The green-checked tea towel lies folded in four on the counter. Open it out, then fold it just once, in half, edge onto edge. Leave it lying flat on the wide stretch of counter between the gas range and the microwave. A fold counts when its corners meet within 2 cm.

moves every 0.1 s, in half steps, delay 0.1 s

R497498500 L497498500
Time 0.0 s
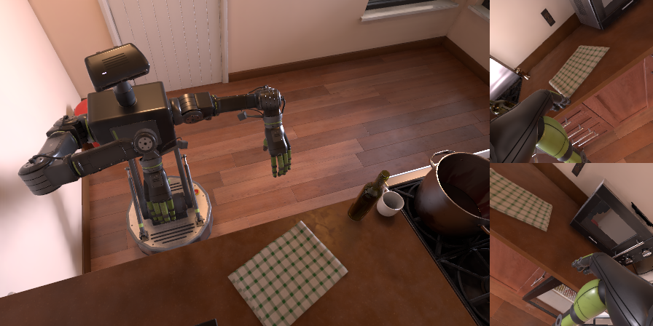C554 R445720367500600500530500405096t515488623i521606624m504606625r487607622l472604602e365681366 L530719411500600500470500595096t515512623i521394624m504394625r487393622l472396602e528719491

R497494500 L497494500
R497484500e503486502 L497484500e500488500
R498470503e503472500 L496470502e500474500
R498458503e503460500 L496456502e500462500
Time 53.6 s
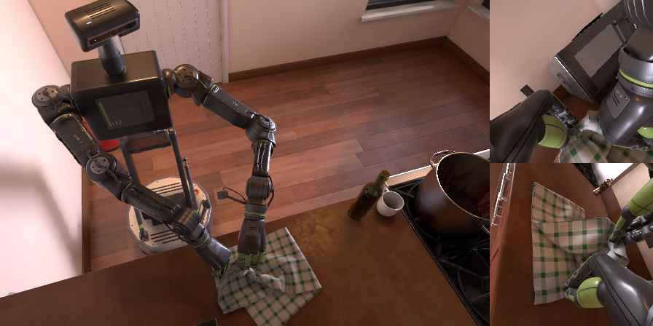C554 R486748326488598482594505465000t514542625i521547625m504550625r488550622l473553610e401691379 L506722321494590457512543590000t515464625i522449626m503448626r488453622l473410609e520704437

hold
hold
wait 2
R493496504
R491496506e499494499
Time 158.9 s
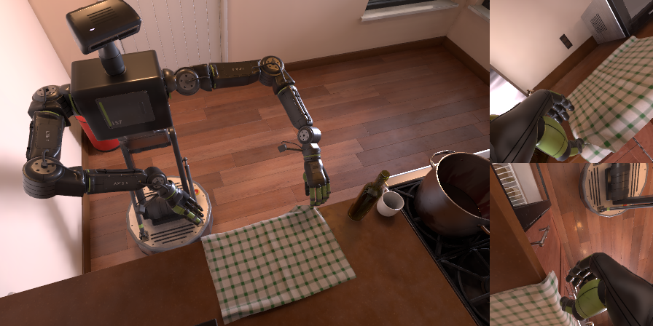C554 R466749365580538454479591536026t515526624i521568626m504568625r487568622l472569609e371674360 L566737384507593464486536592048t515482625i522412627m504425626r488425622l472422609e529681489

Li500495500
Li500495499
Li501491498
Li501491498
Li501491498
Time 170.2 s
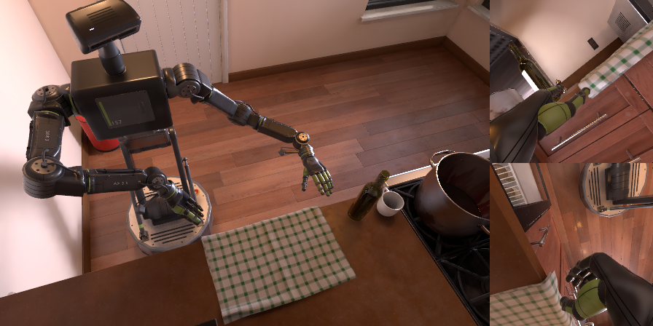C554 R466749365580538454479591536026t515526624i521568626m504568625r487568622l472569609e371674360 L581769411520573435478568570041t572414586i526360602m504356611r484369610l463392599e500739488

Li500500499m500493493r499493493l498491491
Lt496497499r500497496
Rt504502500i500504500 Lt497499500i501496495
Rt528515497i501522500m500514504r500505501l500501500 Lt498499500
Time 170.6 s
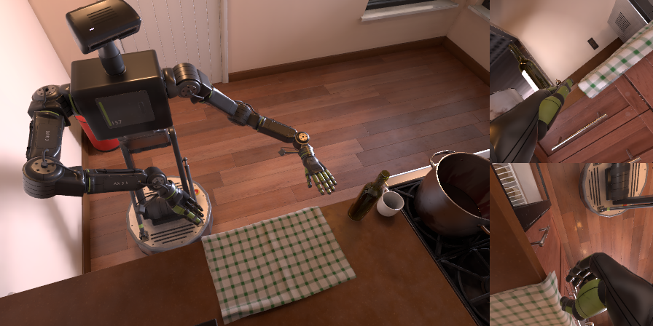C554 R466749365580538454479591536026t515526624i521568626m504568625r487568622l472569609e371674360 L581769411520573435478568570027t557397575i526362603m504347603r483356598l460377585e500739488

Rt547534485i503552490m500540503r498527502l497510500
Rt544550469i504559480m500567489r497554493l493526495
Rt518557458i504547474m501560480r496563478l490541485 Lt501500500i500501500
Rt493546464m501540476l492537481 Li500497496
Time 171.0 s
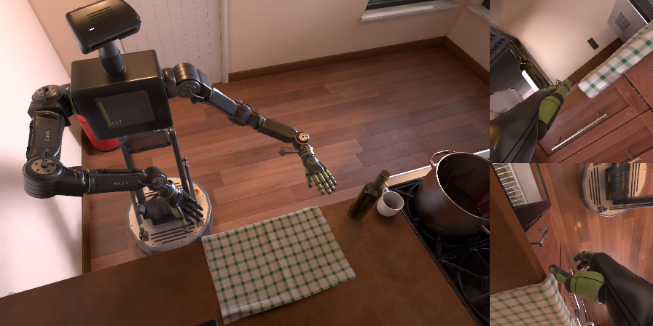C554 R466749365580538454479591536042t569568602i525626612m503625623r485611621l467589607e371674360 L581769411520573435478568570028t556396575i527359601m504347602r483355597l460377585e500739488

Rt487524481i501510490 Lt501500500
Rt489509495i501504495m500508491r499508491l499509492
Rt496503499m500504496l499505494
R497494503503504497500t496502499 L497494500
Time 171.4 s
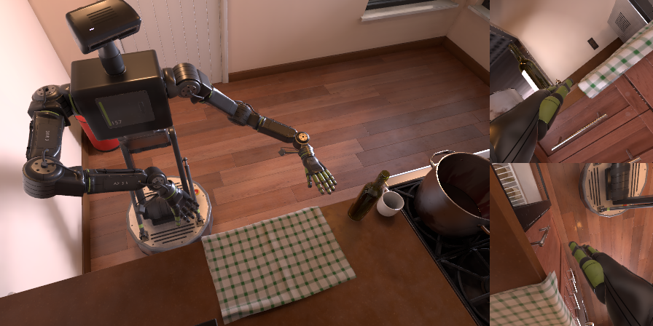C554 R466749365580538454479591536029t558603575i527643597m504652603r482643599l461620589e371674360 L581769411520573435478568570029t558397574i526359600m504347602r483355597l460377585e500739488

R496486501508512494500t499500500 L494490500t498499500i500501500
R496480501514518494500t499500500l500501499 L492486500501498501500i500497496
R496478501516520493500 L492484500
R496478501514520491500 L493482499501498501500t501500500e504492513
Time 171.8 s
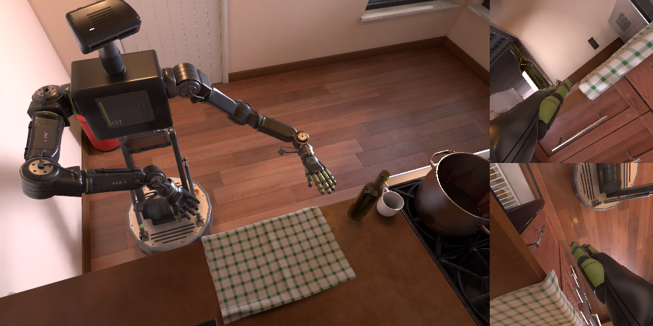C554 R465746365577539449486588545030t555604574i527643597m504654602r482644597l460623585e370674360 L580768411520574436477567570028t556396574i526360602m504347602r483355597l460377585e500739489

R496480501514520491500 L493482499
R497480500517520491500 L493482499501500501500i500501500
R499478499517520491500 L492484500503498503500t499500500i501497496
R499478499514520491500 L490480499
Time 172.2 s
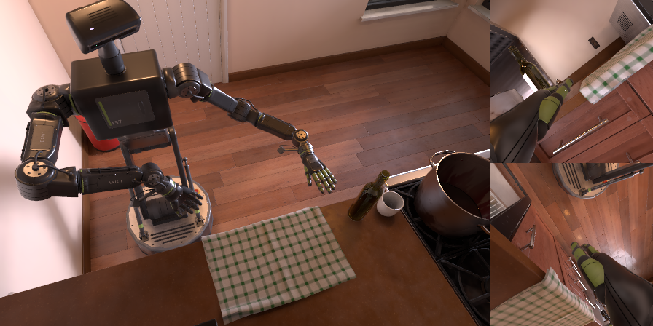C554 R465742365571541442499583556030t555604574i527643597m504654602r482644597l460623585e367675359 L579765411520575437475566571028t557397574i526361602m504347602r483355597l460377585e500738492

R497478500514520491500 L490480499503498500500t499500500
R496480499517522491500 L490480499504498501500i500497496
R499480499518522490500 L489478497503498503500
R500482497518522490500 L489476497503498503500i500501500
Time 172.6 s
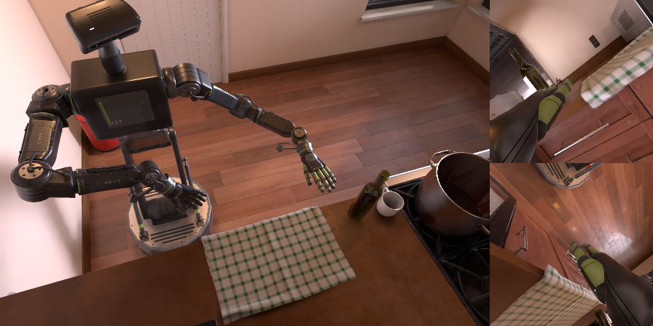C554 R465738364564544436514575565030t555604574i527643597m504654602r482644597l460623585e365676359 L578761410520577439473564572029t556396574i526359600m504347602r483355597l460377585e500736496

R500482497517524491500 L487476499503498503500i500497496
R500480497518524490500 L486476497504498501500
R499482496518524490500 L484474496506498503500
R499484496518526490500 L484472496504496504500e516470527
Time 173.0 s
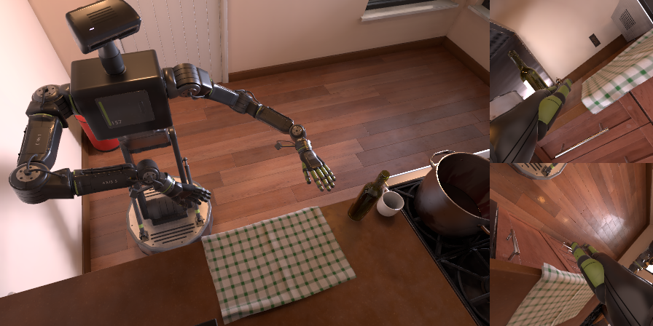C554 R465734363555549432531563571030t555604574i527643597m504654602r482644597l460623585e363678358 L575757409519579442471561574028t556396574i526359601m504347602r483355597l460377585e501733501

R500486497520526489500 L482472496503496503500
R501486496520526489500 L482472496504496504500i500501500
R501486493520526489500 L482468496504496504500i501497496
R501488493521526490500 L482468493506496503500
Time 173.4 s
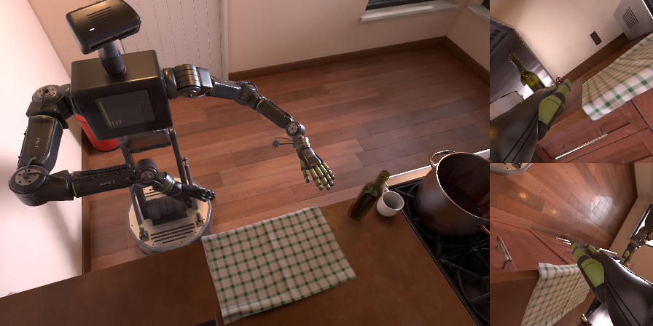C554 R465732362545555430550549571030t555604574i527643597m504654602r482644597l460623585e362681358 L572751408518582445466557575028t556396574i526361602m504347602r483355597l460377585e504726507

R503488491521528490500 L480466489507496504500
R504488490520528489500 L480462483506496506500i500497496e533436512
R506488489520528489500 L480460475506496506500i500501500
R507486487523528489500 L479460468507496507500i500497496
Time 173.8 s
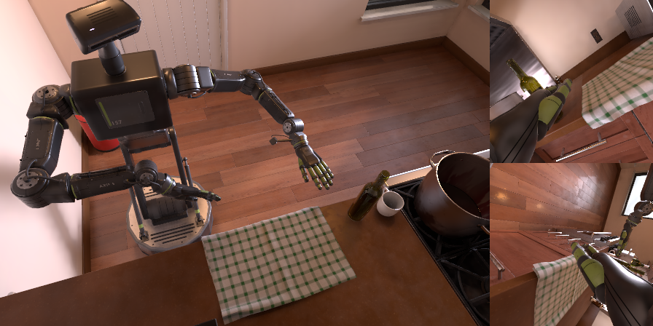C554 R466730359536563431568533566030t555604574i527643597m504654602r482644597l460623585e361684358 L568744405517585450462553576028t556396574i526359601m504347602r483355597l460377585e510714511

R507488487523528489500r500500501 L480460463507496507500
R507488484521528487500 L480460461509494506500
R508490483520528489500 L481460456509494506500
R508492483521528490500 L483464455507494507500i500501500
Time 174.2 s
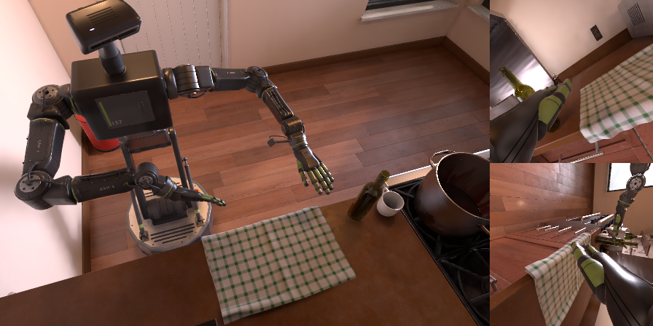C554 R468728356527572436583516553030t555604574i527643597m504654602r482645598l460623585e362687358 L564737397515589456457546578029t556396574i526359600m504347602r483355597l460377585e516707507

R508490483521528487500 L483470452506494506500i500497497
R506492483521528487500e509508503 L483478452507494504500
R507492482521528490500 L483482455507496504500
R507492482520528489500 L486486458506496506500i500500499
